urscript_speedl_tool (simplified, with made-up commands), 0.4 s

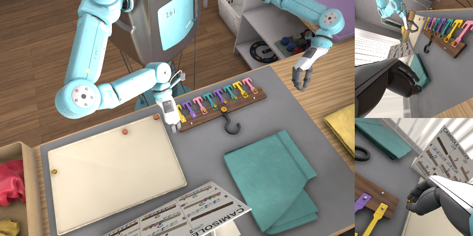R -50 819 430, 0 100 0, 27 0 -96, 8, tips 16 35 124, 24 57 125, 6 59 125. L 422 734 538, 18 86 -48, 86 10 51, 10, tips 15 -34 124, 21 -59 125, 4 -59 125. Base. Camera 880, -4 87 49, 100 5 0

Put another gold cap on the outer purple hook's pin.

right: speedl(in_tool([0.116, -0.055, 0.012, 0.00, 0.00, 0.18]), a=5)
right: rq_move(255)
right: set_thumb([-0.002, 0.000, 0.000])
right: set_index([0.000, 0.000, 0.000])
right: set_middle([0.000, 0.000, 0.000])
left: speedl(in_tool([0.000, 0.000, 0.000, 0.00, 0.00, 0.00]), a=5)
left: rq_move(227)
left: set_thumb([0.000, 0.000, 0.000])
left: set_index([0.000, 0.000, 0.000])
left: set_middle([0.000, 0.000, 0.000])
set_base([0.000, 0.000, 0.000])
